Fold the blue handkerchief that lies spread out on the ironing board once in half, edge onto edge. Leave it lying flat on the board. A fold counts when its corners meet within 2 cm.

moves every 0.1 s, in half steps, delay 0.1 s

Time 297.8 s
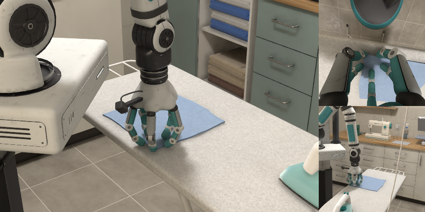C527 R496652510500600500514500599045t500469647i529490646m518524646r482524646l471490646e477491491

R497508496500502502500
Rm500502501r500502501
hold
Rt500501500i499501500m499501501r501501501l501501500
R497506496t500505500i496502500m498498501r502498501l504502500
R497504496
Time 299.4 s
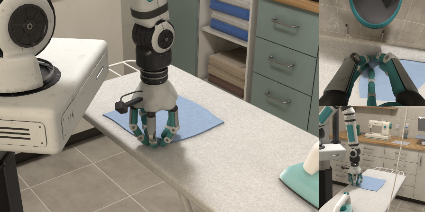C527 R496652510500600501515499599033t500484647i517495647m517523646r482523646l483495647e477491491

Rt500506499i494501499l506502499
Rt500503499i494501499l507502499
Rt500501499i493501499l508501499
Ri493501499l503499498
Ri492502499m499500500
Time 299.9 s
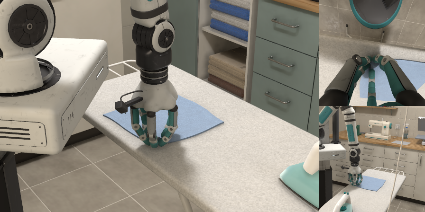C527 R496652510500600501515500599032t500487647i513497648m518523647r482524646l486497649e477491491

Ri491502501
Rt500506496i489503494m495494497r505494497l512502494
Rt500516491i480506483m488482490r513483490l525506485
Rt500523484i471508470m482474481r519475482l535509474
Rt500522484i470508470m484478482r516477482l536506472
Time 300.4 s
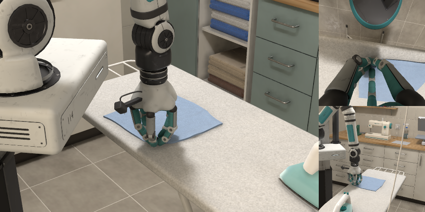C527 R496653510499600500515500599017t500491645i505500646m511516643r489517643l488501646e477492491

Ri471508473m486480484r513480485
Rt500520486
R500498500
R502480502
R507460503
R513450506
